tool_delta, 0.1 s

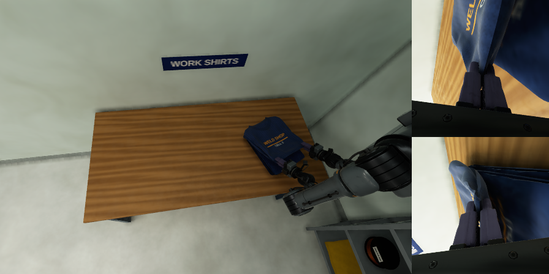R 743 1130 525, -41 55 73, 27 83 -48, 8. L 548 1130 412, -42 55 72, 27 83 -48, 8. Base. Camera 1271, 7 89 44, 100 -8 0

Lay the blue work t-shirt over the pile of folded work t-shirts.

R500519496503500500499 L500520496504500500499
